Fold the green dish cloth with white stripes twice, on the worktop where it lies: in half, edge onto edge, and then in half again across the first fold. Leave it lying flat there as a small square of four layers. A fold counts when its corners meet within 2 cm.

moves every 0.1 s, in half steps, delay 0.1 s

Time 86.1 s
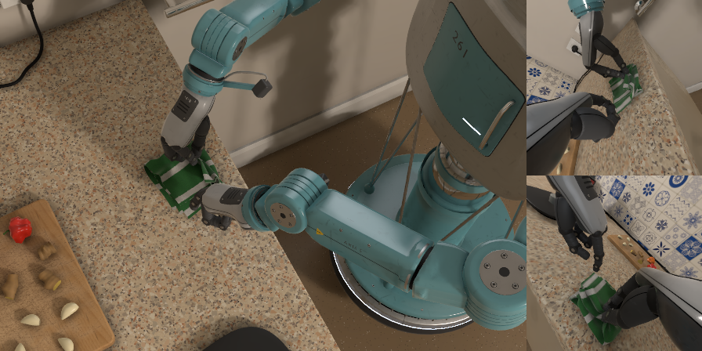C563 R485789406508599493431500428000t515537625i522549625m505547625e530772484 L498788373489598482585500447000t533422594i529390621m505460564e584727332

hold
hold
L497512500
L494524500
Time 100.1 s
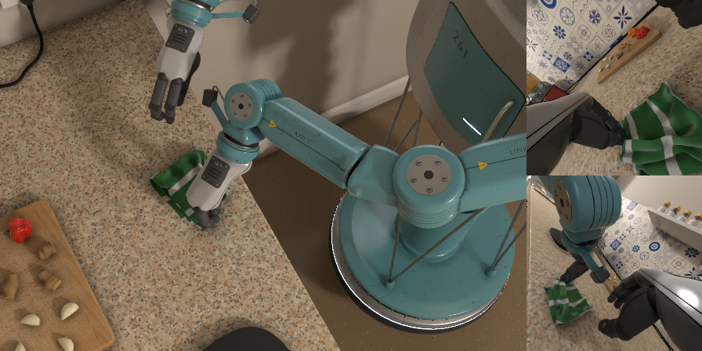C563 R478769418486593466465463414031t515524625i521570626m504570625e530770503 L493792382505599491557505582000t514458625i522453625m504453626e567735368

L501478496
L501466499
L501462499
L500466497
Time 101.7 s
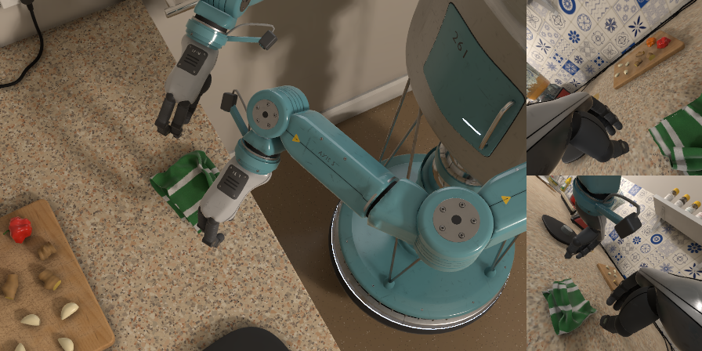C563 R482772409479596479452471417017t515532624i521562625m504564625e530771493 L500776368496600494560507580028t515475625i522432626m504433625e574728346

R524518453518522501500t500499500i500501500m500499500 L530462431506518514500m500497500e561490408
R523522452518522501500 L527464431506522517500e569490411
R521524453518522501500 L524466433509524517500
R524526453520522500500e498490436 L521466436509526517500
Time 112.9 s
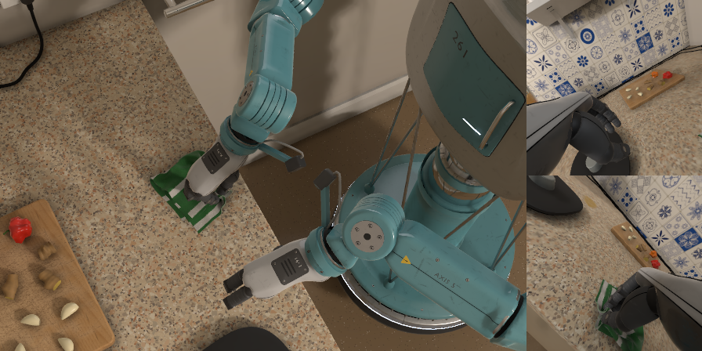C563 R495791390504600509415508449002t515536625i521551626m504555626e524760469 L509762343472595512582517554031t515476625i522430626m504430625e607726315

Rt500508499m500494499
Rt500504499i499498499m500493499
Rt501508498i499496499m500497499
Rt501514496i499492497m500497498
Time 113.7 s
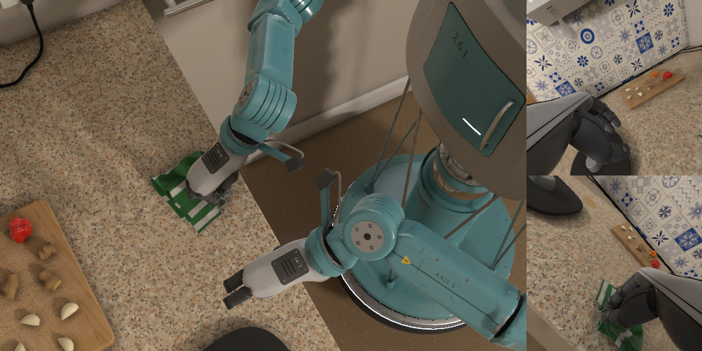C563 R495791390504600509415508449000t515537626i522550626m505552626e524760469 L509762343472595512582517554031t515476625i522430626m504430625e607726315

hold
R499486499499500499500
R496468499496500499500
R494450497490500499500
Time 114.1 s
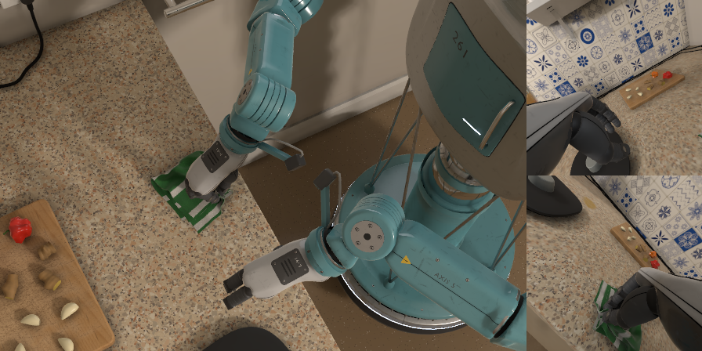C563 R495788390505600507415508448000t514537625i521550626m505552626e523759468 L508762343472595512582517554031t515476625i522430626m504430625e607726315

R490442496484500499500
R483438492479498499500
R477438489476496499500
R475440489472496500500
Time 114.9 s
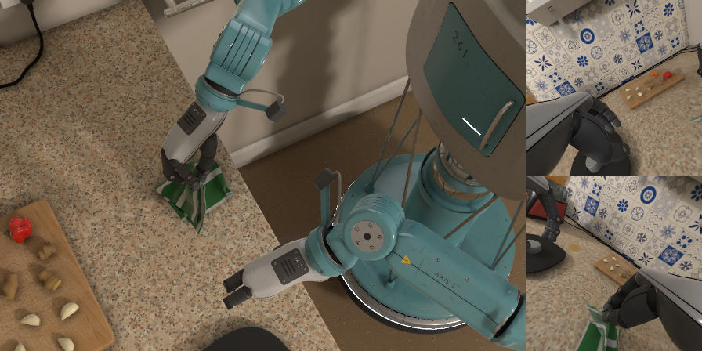C563 R487766384508597476417492444000t514538625i521550626m505551626e520756472 L508762343472595512582517554031t515476625i522430626m504430625e607726315

hold
R500500500 L500500500
hold
hold
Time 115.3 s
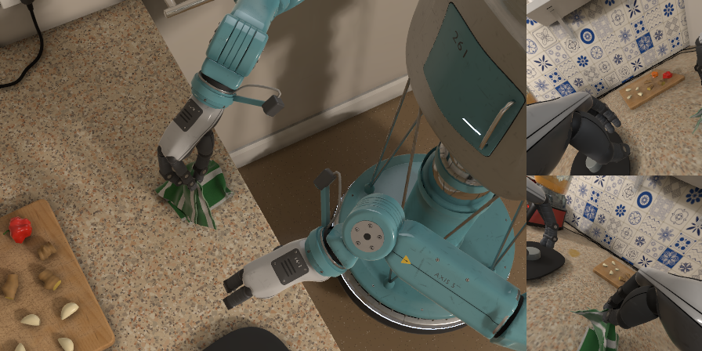C563 R487766384507596474418491444000t514538625i521550626m505551626e520757473 L508762343472595512582517554031t515476625i522430626m504430625e607726315

hold
hold
R500498500 L500498500t500498500i500502500m500501500
R496486499496500496500 L499488499t501496499i500503499
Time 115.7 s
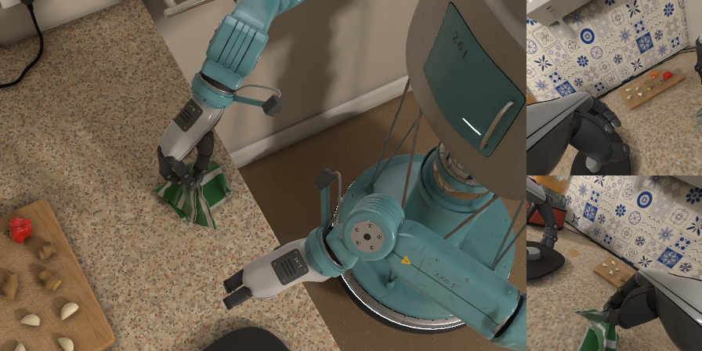C563 R487766384507596474418491444000t514538625i521550626m505551626e520757473 L508762343472595512582517554031t515476625i522430626m504430625e607726315

R493472496489500492500 L499474496t501492498i499505498m500502499
R490458493482500490500 L497460494501502501500t500499500i500501500m500502500
R486450492477498489500 L494450494
R484448490475498486500 L492444494
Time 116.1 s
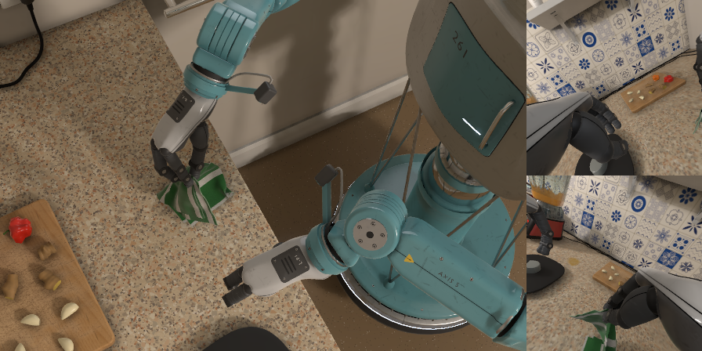C563 R485757382514592463417491445000t514538625i521550626m505551626e519755472 L508754342472595513583517553025t515472624i521433625m504432625e607723315

R482452490473500484500 L487444496501502501500e492470503
R482456490475500486500 L484446496500504503500e490470504
R483460489473500487500 L484448496501504504500
R482464487473502487500 L482448499503506503500
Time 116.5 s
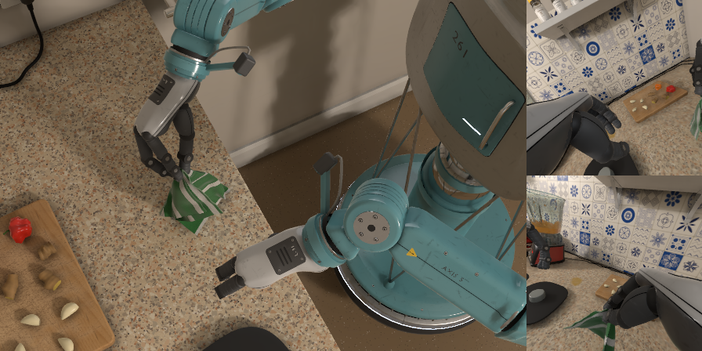C563 R481747379524581447416489446000t514538625i521550626m505551626e519753471 L505743341470594514583518552026t515473625i521433626m504433625e605717316

R479468487473502487500 L476450501504506504500
R479470487473502487500 L472452503503506506500
R480474486475502489500e500500497 L469456503504508507500
R483480489479500493500e499498501 L473466504506508506500
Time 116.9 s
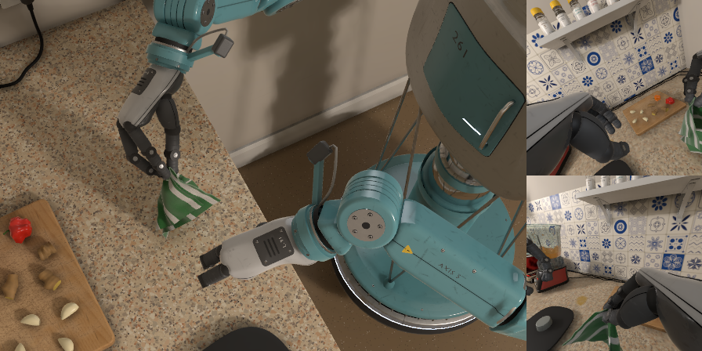C563 R478741376530567432415488449000t514538625i521550626m505551626e519754470 L499733342468593519585520548026t515473625i521433626m504433625e601714318

R487486493484500496500e499498504 L480476503504506504500
R493492496492502497500e499500504 L489488503
R499498499496502499500
L499500499
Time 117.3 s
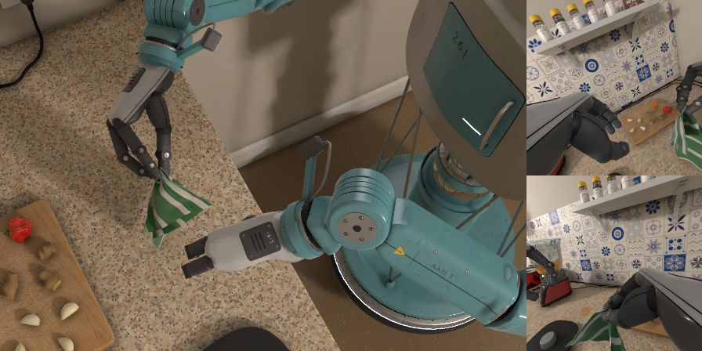C563 R476738375532561427414486451000t514538625i521550626m505551626e519753470 L496729342467592521586521546026t515473625i521433626m504433625e599713319

hold
hold
hold
hold
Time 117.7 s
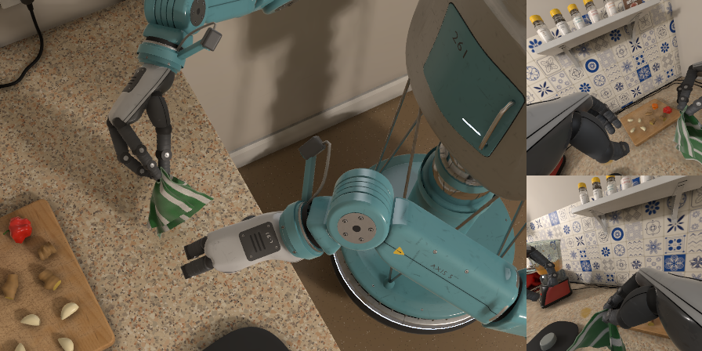C563 R476738375532561427414486451000t514538625i521550626m505551626e519753470 L496729342467592521586521546026t515473625i521433626m504433625e599713319

hold
hold
hold
hold
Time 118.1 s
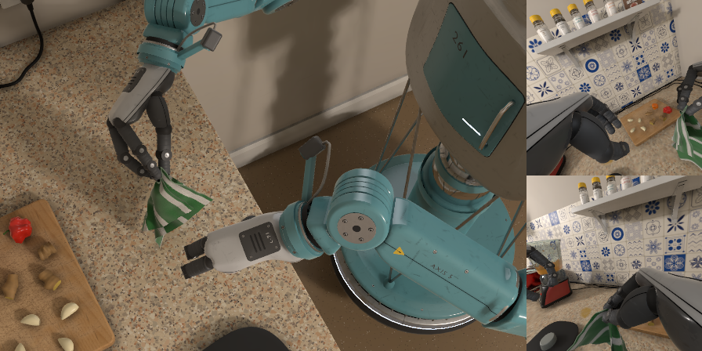C563 R476738375532561427414486451000t514538625i521550626m505551626e519753470 L496729342467592521586521546026t515473625i521433626m504433625e599713319

hold
hold
hold
hold
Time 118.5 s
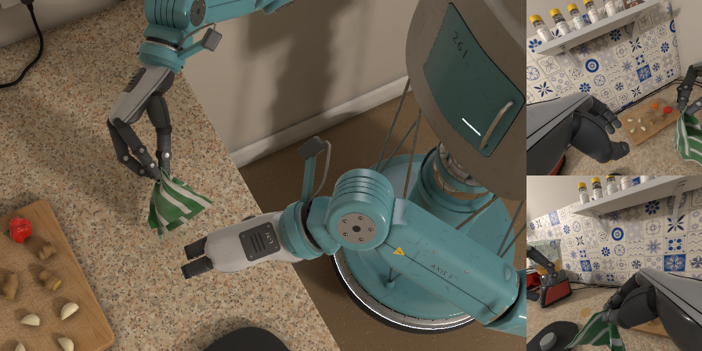C563 R476738375532561427414486451000t514538625i521550626m505551626e519753470 L496729342467592521586521546026t515473625i521433626m504433625e599713319

hold
hold
hold
hold
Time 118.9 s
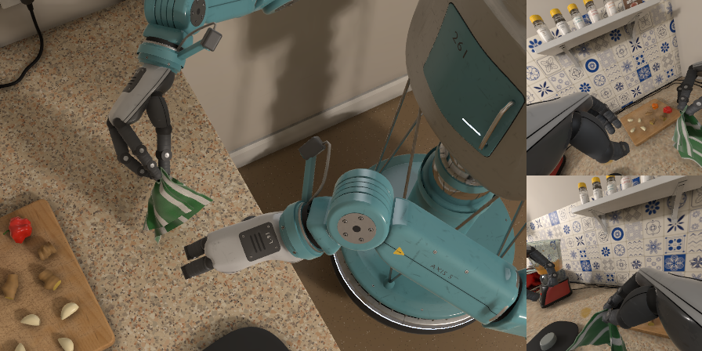C563 R476738375532561427414486451000t514538625i521550626m505551626e519753470 L496729342467592521586521546026t515473625i521433626m504433625e599713319

hold
hold
hold
hold
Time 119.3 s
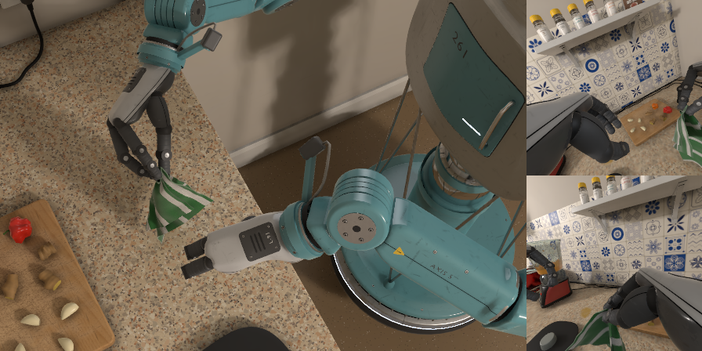C563 R476738375532561427414486451000t514538625i521550626m505551626e519753470 L496729342467592521586521546026t515473625i521433626m504433625e599713319

hold
hold
hold
hold
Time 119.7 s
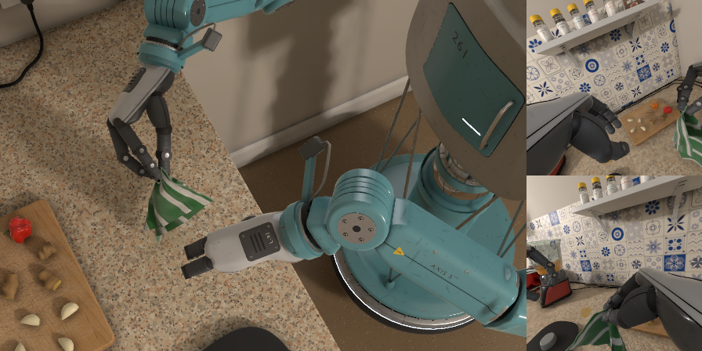C563 R476738375532561427414486451000t514538625i521550626m505551626e519753470 L496729342467592521586521546026t515473625i521433626m504433625e599713319

hold
hold
hold
L504502507503494503500
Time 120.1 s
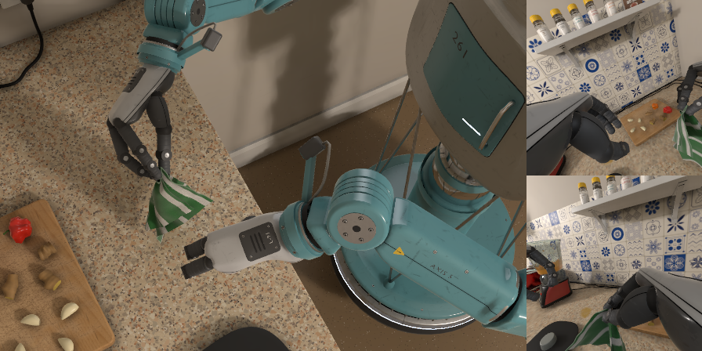C563 R476738375532561427414486451000t514538625i521550626m505551626e519753470 L496729342467592521586521546026t515473625i521433626m504433625e599713319

L509504514508488506500
L511508520511484508500
L513510524514480511500
L514512528516476513500
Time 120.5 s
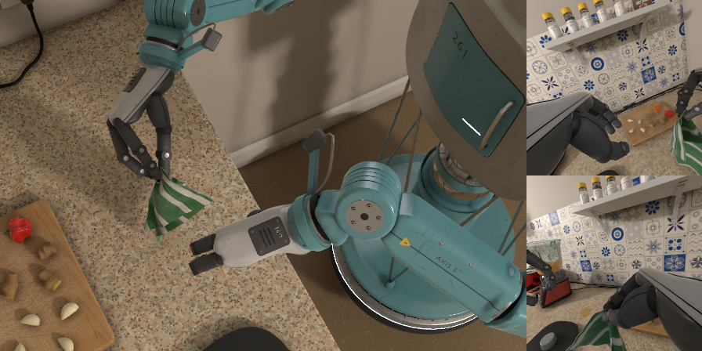C563 R476738375532561427414486451000t514538625i521550626m505551626e519753470 L498731347457587524578522559026t515473625i521433626m504433625e601716318

L513514527516476513500e506514497
L510514527514476514500
L509516528513476516500
L507518533513476516500
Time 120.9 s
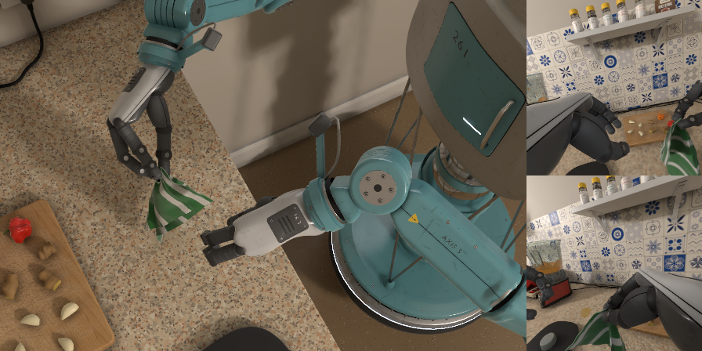C563 R476738375532561427414486451000t514538625i521550626m505551626e519753470 L500734353444579523563523574026t515474625i521433626m504433625e601720318

L506518531511476517500
L504518530511478517500
L501520530509478517500
L500522531509476517500
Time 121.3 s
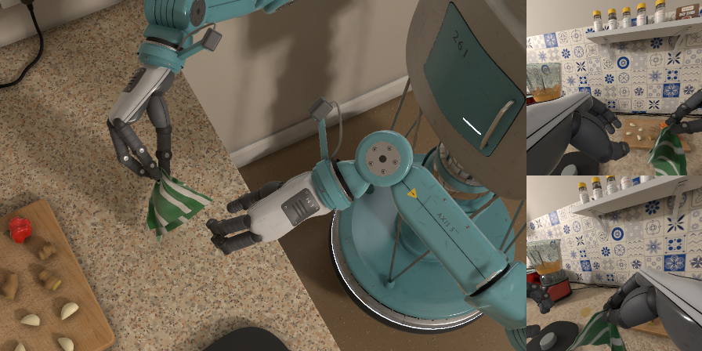C563 R476738375532561427414486451000t514538625i521550626m505551626e519753470 L500737358432571519549524584026t515474625i521433626m504433625e597726321

L499522533507476518500
L497522531507476518500e466530534
L497524531506478520500e468524533
L497520525504482516500e472522531
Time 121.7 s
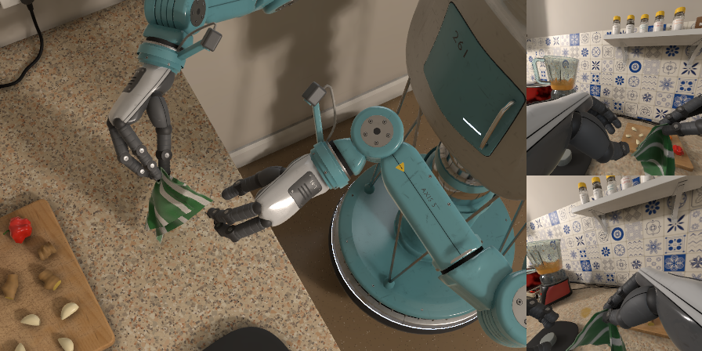C563 R476738375532561427414486451000t514538625i521550626m505551626e519753470 L499741364420560510531525592026t515474625i521433626m504433625e590732327

L496516518503486511500
L499508510
hold
L500500500
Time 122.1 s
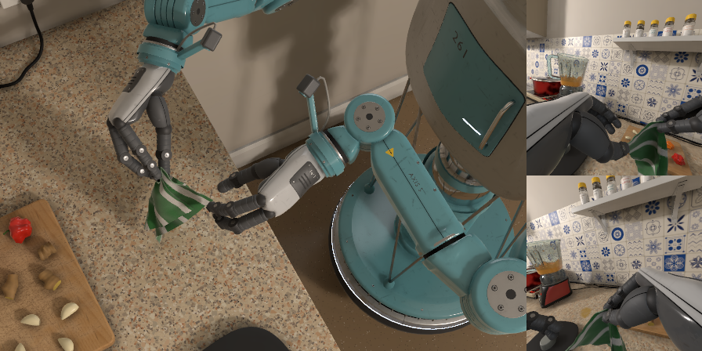C563 R476738375532561427414486451000t514538625i521550626m505551626e519753470 L499743367417556505523526594026t515474625i521433626m504433625e587735331

hold
hold
L484510501
L470520501
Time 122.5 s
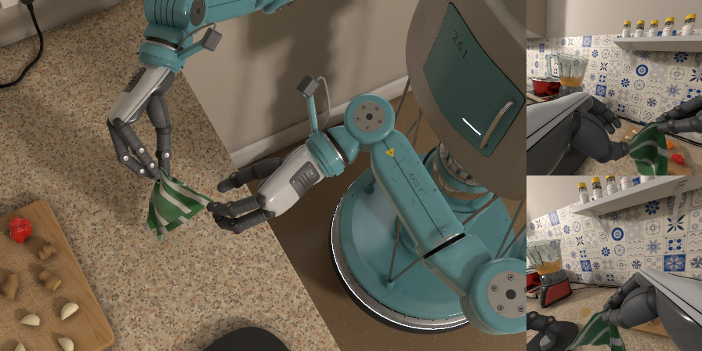C563 R476738375532561427414486451000t514538625i521550626m505551626e519753470 L497743367417556506524526594026t515474625i521433626m504433625e587735331

L467524501
L472520500
L480514500
R500500500 L489508500
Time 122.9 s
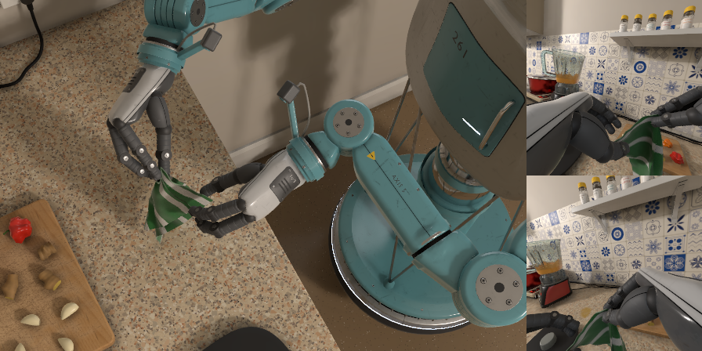C563 R476738375532561427414486451000t514538625i521550626m505551626e519753470 L491748367417556506524526594026t515474625i521433626m504433625e585737334

L494502500
L497500500
hold
Lt500497500i500503500m500503500
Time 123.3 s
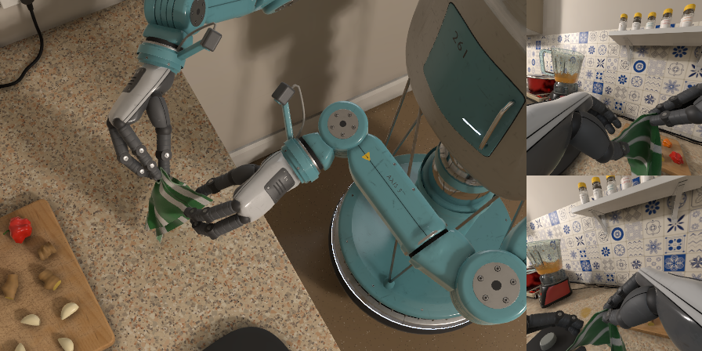C563 R476738375532561427414486451000t514538625i521550626m505551626e519753470 L491748367417556506524526594026t515474625i521433626m504433625e585737334

Lt500495500i500506500m500505500
Lt500495500m500505500
Lt500495500i500506500m500505500
Lt500495500i500506500m500505500
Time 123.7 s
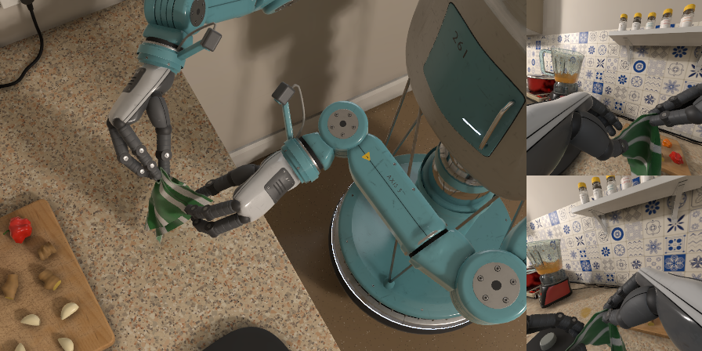C563 R476738375532561427414486451000t514538625i521550626m505551626e519753470 L491748367417556506524526594015t515468625i521439626m504438625e585737334

Lt500495500i500506500m500505500
Lt500495500i500506500m500505500
Lt500495500i500506500m500505500
Lt500495500i500506500m500505500
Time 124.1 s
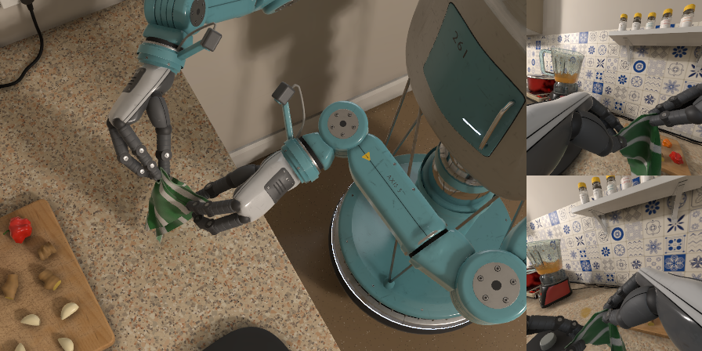C563 R476738375532561427414486451000t514538625i521550626m505551626e519753470 L491748367417556506524526594003t515463625i522446626m504444626e585737334

Lt500495500m500505500
Lt500494500i500506499m500506500
Lt500493499m500506499
Lt500492499i499506498m500505499
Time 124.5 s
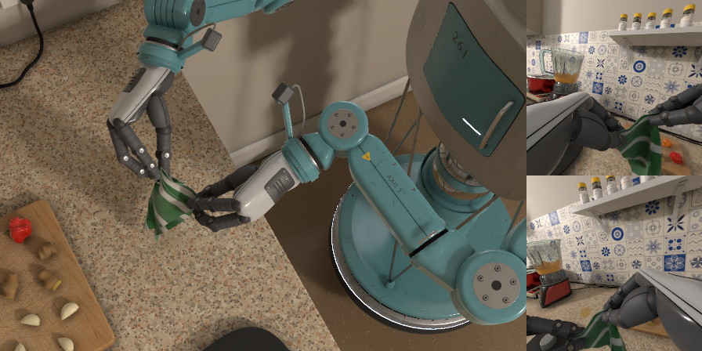C563 R476738375532561427414486451000t514538625i521550626m505551626e519753470 L491748367417556506524526594000t515461626i522449626m504449626e585737334

Lt501490497i498507498
Lt501484494i498511496m501505497
Lt502477492i498515494m501509496
hold
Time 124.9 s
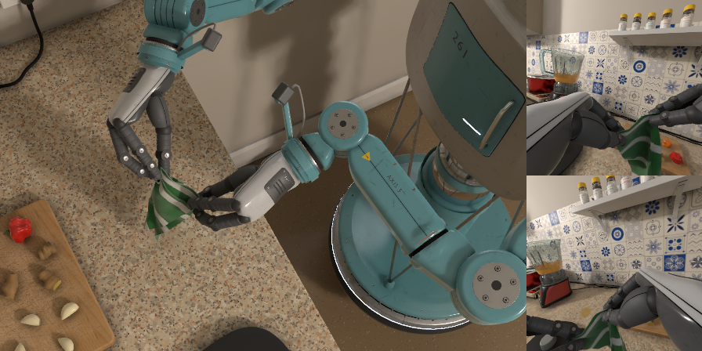C563 R476738375532561427414486451000t514538625i521550626m505551626e519753470 L491748367417556506524526594000t515461626i523450626m504450626e585737334

hold
Li495512495
hold
hold
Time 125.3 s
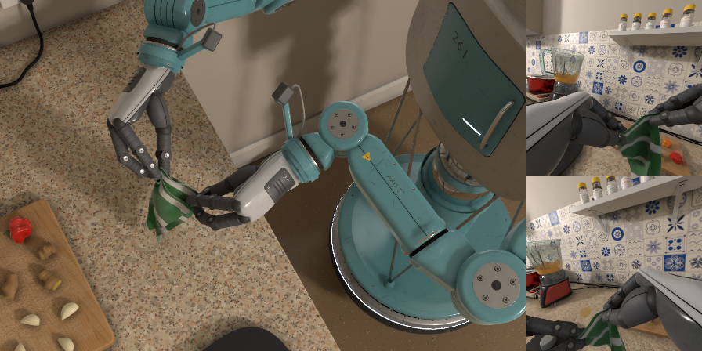C563 R476738375532561427414486451000t514538625i521550626m505551626e519753470 L491748367417556506524526594000t515460626i524451625m504450627e585737334

hold
hold
hold
hold
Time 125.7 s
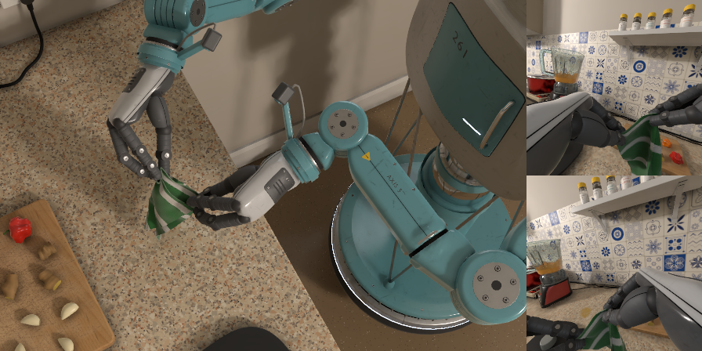C563 R476738375532561427414486451000t514538625i521550626m505551626e519753470 L491748367417556506524526594000t514460626i523451625m504450627e585737334

hold
hold
hold
hold
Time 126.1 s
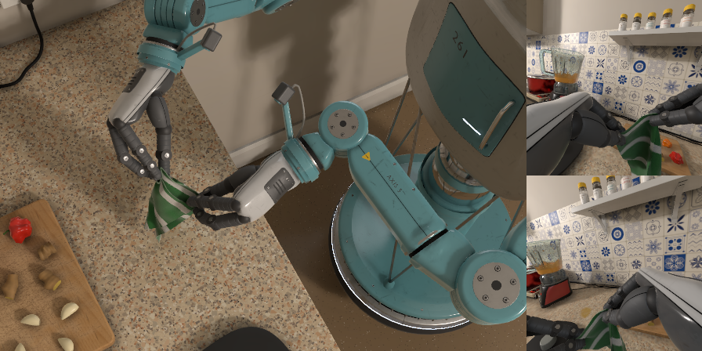C563 R476738375532561427414486451000t514538625i521550626m505551626e519753470 L491748367417556506524526594000t514460626i523451625m504450627e585737334

hold
hold
hold
hold
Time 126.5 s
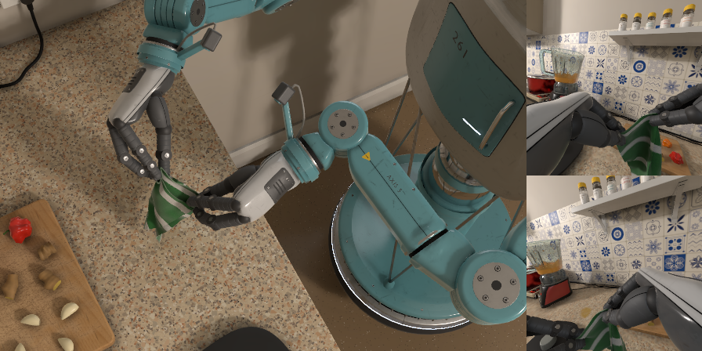C563 R476738375532561427414486451000t514538625i521550626m505551626e519753470 L491748367417556506524526594000t514460626i523451625m504450627e585737334

hold
hold
hold
hold
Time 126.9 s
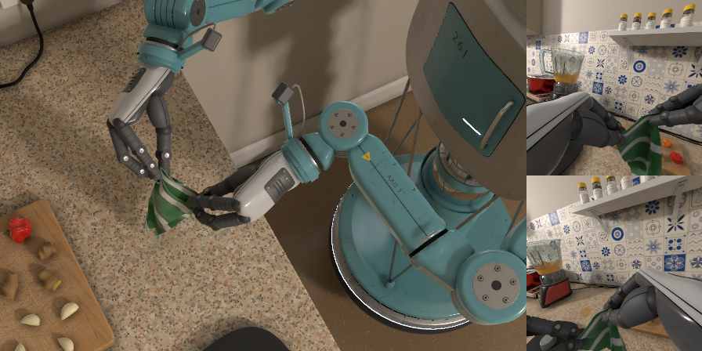C563 R476738375532561427414486451000t514538625i521550626m505551626e519753470 L491748367417556506524526594000t514460626i523451625m504450627e585737334

hold
hold
hold
hold
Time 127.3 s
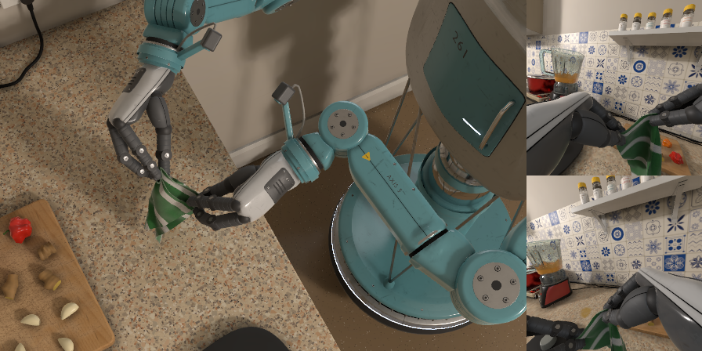C563 R476738375532561427414486451000t514538625i521550626m505551626e519753470 L491748367417556506524526594000t514460626i523451625m504450627e585737334

hold
hold
hold
hold
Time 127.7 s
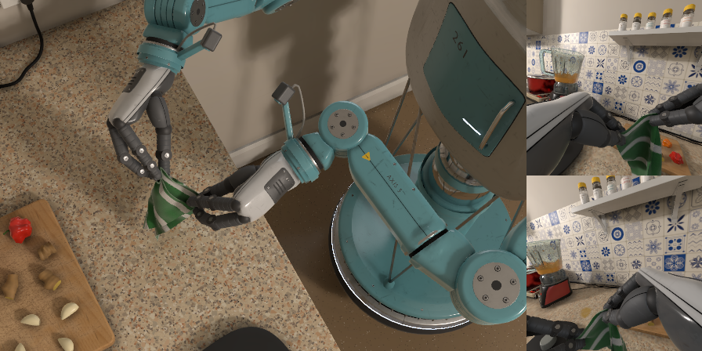C563 R476738375532561427414486451000t514538625i521550626m505551626e519753470 L491748367417556506524526594000t514460626i523451625m504450627e585737334

hold
hold
hold
hold
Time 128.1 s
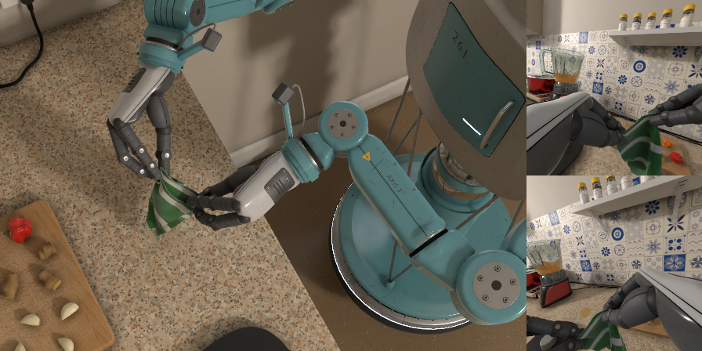C563 R476738375532561427414486451000t514538625i521550626m505551626e519753470 L491748367417556506524526594000t514460626i523451625m504450627e585737334

hold
hold
hold
hold
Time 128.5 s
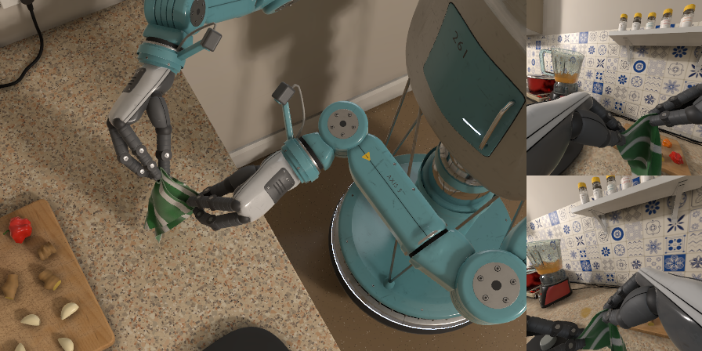C563 R476738375532561427414486451000t514538625i521550626m505551626e519753470 L491748367417556506524526594000t514460626i523451625m504450627e585737334

hold
hold
hold
hold
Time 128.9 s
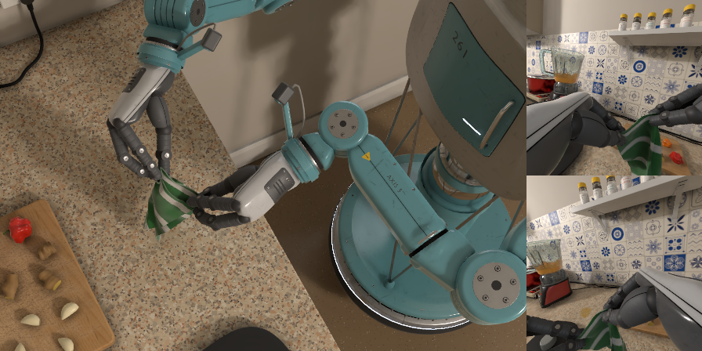C563 R476738375532561427414486451000t514538625i521550626m505551626e519753470 L491748367417556506524526594000t514460626i523451625m504450627e585737334

hold
hold
hold
hold
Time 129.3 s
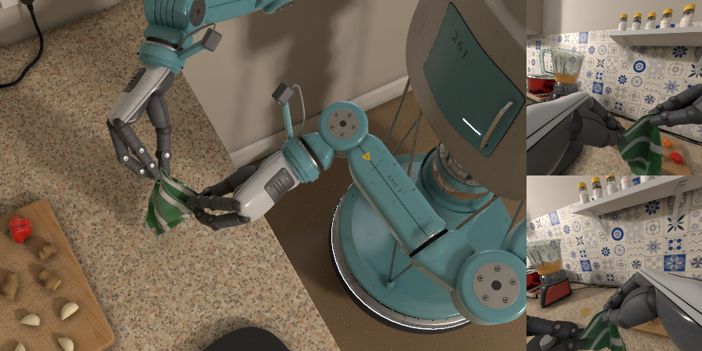C563 R476738375532561427414486451000t514538625i521550626m505551626e519753470 L491748367417556506524526594000t514460626i523451625m504450627e585737334

hold
hold
hold
hold
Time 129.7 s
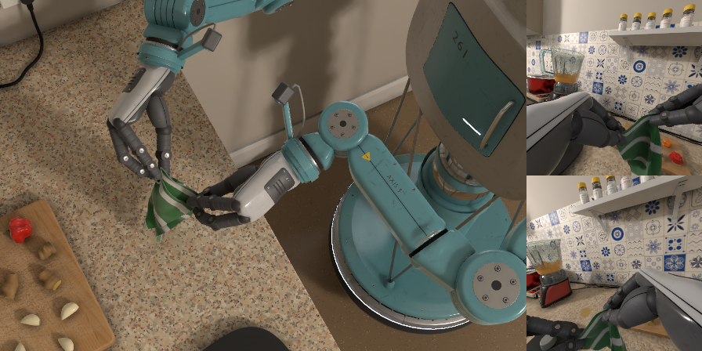C563 R476738375532561427414486451000t514538625i521550626m505551626e519753470 L491748367417556506524526594000t514460626i523451625m504450627e585737334

hold
hold
hold
hold
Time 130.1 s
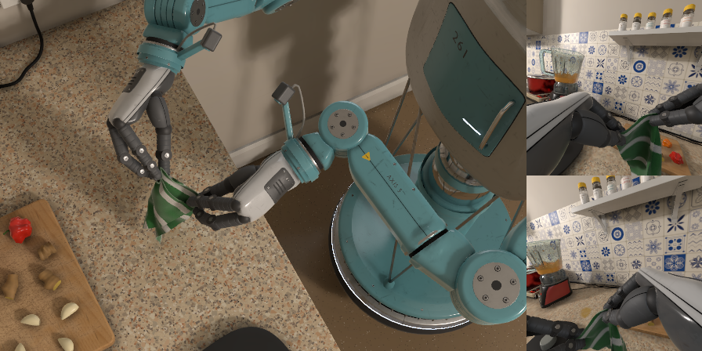C563 R476738375532561427414486451000t514538625i521550626m505551626e519753470 L491748367417556506524526594000t515460626i523451625m504450627e585737334

hold
hold
hold
hold
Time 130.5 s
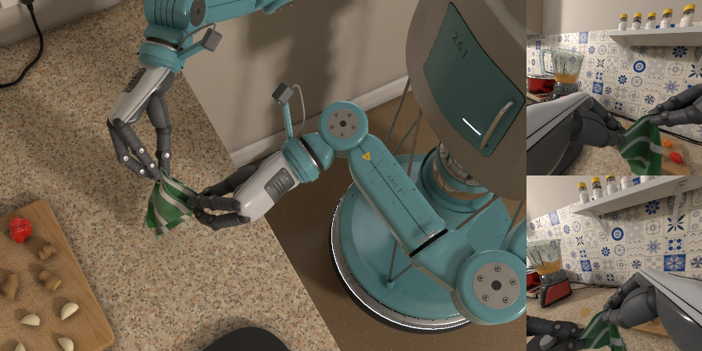C563 R476738375532561427414486451000t514538625i521550626m505551626e519753470 L491748367417556506524526594000t515460626i523451625m504450627e585737334

hold
hold
hold
hold
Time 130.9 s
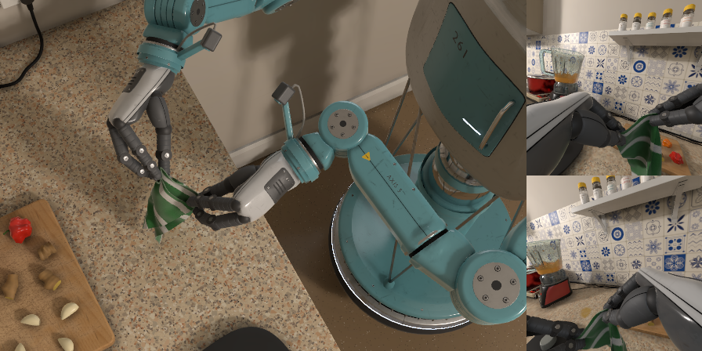C563 R476738375532561427414486451000t514538625i521550626m505551626e519753470 L491748367417556506524526594000t515460626i523451625m504450627e585737334

hold
hold
R501496499t502518494 L501496499
R501490496t502511496i500494498m500500499 L503492497
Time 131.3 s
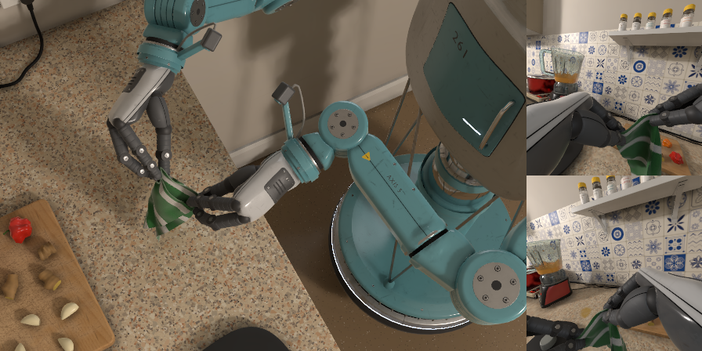C563 R476738375532561427414486451000t514538625i521550626m505551626e519753470 L491748367417556506524526594000t515460626i523451625m504450627e585737334

R504484493t501497499i500508501m499511500 L503484494
R506480492t501487499i500518501m499515500 L504478490e503484492
R504472490t501484499i499521499m500514499e490476496 L506472489e503480489
R504470490i500516498m500512500 L506470489499500499500e503478489
